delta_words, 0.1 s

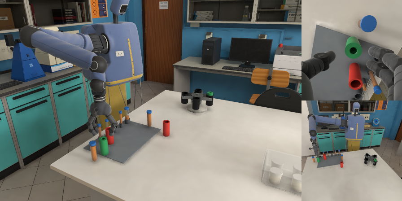R -266 619 1087, 0 100 0, -97 0 26, 66, tips 0 -45 176, 15 44 178, -15 44 178. Base. Camera 1666, -1 38 93, 100 2 0

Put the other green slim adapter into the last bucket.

R down 4 open 1t500500500i500500500m500500500 B500500500
